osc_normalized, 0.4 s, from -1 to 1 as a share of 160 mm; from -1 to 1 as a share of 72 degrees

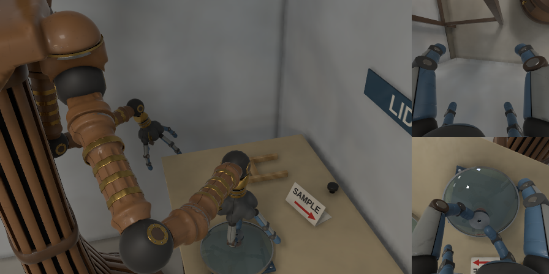R 410 -446 895, 0 0 -100, 71 70 0, 37, tips 0 -32 163, 116 0 177, 0 25 163, -129 0 171. L 503 346 702, 33 -10 -94, -85 -45 -25, 195, tips 0 110 179, 110 0 179, 0 -110 179, -110 0 179. Base. Camera -99 -1219 1911, 39 72 -57, 86 -50 -5

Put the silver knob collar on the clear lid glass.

[0.019, 0.023, -0.023, 0.003, -0.006, 0.000, 0.77, 0.000, 0.000, 0.000, 0.000, 0.000, 0.000, 0.000, 0.000, 0.000, 0.000, 0.000, 0.000, 0.000, 0.000, 0.000, 0.000, 0.000, 0.000, -1.00, 0.000, 0.000, 0.000, 0.000, 0.000, 0.000, 0.000, 0.000, 0.000, 0.000, 0.000, 0.000, 0.000, 0.000, 0.000]
